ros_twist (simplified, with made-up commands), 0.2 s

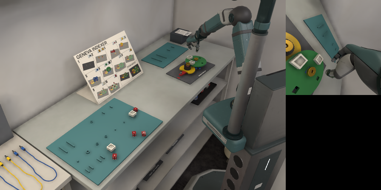R 676 -106 115, 14 -39 -91, 94 34 0, 20, tips 15 23 124, 15 71 125, 6 43 74. Base. Camera -671 884 960, 73 -33 -60, -42 -91 -1

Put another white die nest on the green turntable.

twist: {linear: {x: -0.055, y: 0.086, z: -0.007}, angular: {x: 0.00, y: 0.00, z: 0.13}}
gripper: {position: 0.025}
thumb: {thumb_x: 0.004, thumb_y: -0.022, thumb_z: 0.000}
index: {index_x: 0.001, index_y: 0.019, index_z: 0.001}
middle: {middle_x: 0.000, middle_y: 0.000, middle_z: 0.000}
cmd_vel: {linear: {x: 0.000, y: 0.000}, angular: {z: 0.00}}
